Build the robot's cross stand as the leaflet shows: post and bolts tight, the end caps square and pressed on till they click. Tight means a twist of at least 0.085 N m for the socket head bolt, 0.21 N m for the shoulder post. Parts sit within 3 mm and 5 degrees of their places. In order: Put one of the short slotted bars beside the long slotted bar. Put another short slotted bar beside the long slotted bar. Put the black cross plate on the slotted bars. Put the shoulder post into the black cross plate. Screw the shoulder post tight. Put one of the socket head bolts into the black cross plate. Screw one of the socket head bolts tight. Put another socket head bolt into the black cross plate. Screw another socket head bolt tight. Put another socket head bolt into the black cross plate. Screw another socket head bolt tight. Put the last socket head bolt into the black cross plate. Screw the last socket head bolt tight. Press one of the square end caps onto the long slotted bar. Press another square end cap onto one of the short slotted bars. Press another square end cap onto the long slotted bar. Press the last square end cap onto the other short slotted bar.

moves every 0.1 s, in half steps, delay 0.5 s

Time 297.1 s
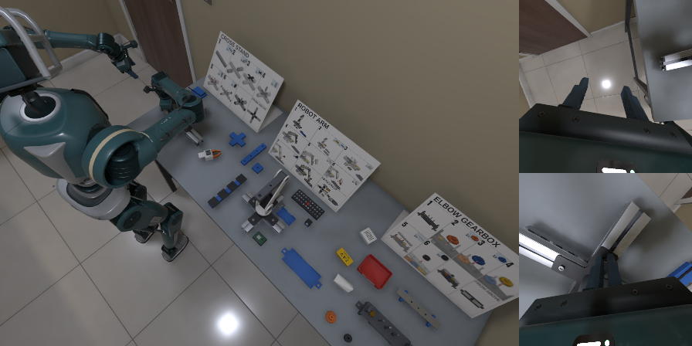C563 R407780467500600500507500600008e449701410 L365752506515594531528526408060e281690475

R500500498498624500500
R500500498498624500500
R500500498498626500500
R500500498498626500500
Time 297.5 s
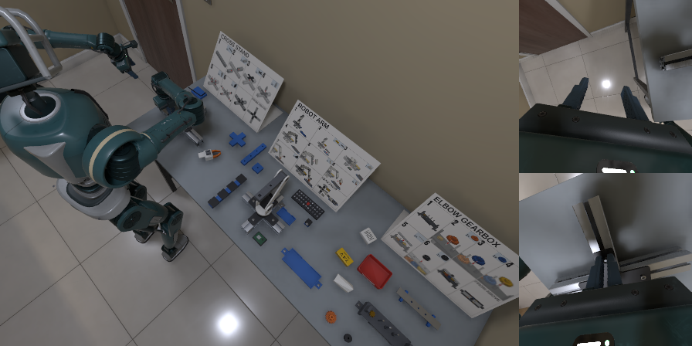C563 R407780467500600500583500556008e449703409 L365752506515594531528526408060e281690475

R498500498498620500500
R498500498498592500500
R498500500500560502500
R498500500500528502500
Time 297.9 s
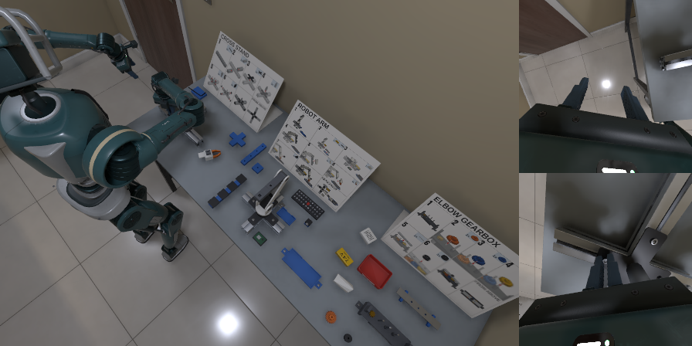C563 R407780467500600500596500471008e449704409 L365752506515594531528526408060e281690475

hold
hold
R498500500500500500510
hold
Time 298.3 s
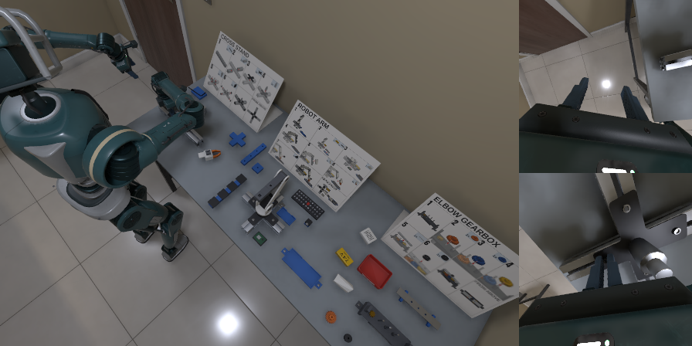C563 R407780467501600500551499414008e449706408 L365752506515594531528526408060e281690475

hold
R502500500
R502500500500492500500
R500500500500450500500
